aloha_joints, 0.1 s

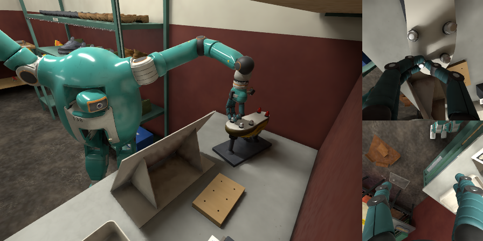R joints -5 147 35 84 -35 101 114, 365 -304 468, 0 0 -100, 0 100 0, 126, tips 0 -75 146, 12 74 147, -12 74 147. L joints 96 143 -100 106 -76 83 -3, 150 639 198, 0 1 -100, 96 28 0, 3, tips 0 13 144, 12 -5 144, -12 -11 146. Torso joints 479. Base. Camera 849 334 600, -86 8 -51, 7 100 4
[1.667, 2.496, -1.737, 1.848, -1.319, 1.449, -0.061, 0.03, 0.000, 0.013, 0.144, 0.012, -0.005, 0.144, -0.012, -0.011, 0.146, -0.088, 2.565, 0.607, 1.460, -0.618, 1.762, 1.983, 1.00, 0.000, -0.075, 0.146, 0.012, 0.074, 0.147, -0.012, 0.074, 0.147, 0.479, 0.000, 0.000, 0.000]

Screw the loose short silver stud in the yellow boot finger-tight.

[1.719, 2.509, -1.750, 1.857, -1.338, 1.490, -0.530, 0.00, 0.000, -0.008, 0.133, 0.012, 0.000, 0.141, -0.012, 0.006, 0.138, -0.082, 2.559, 0.606, 1.463, -0.621, 1.764, 1.984, 1.00, 0.000, -0.075, 0.146, 0.012, 0.074, 0.147, -0.012, 0.074, 0.147, 0.479, 0.000, 0.000, 0.000]
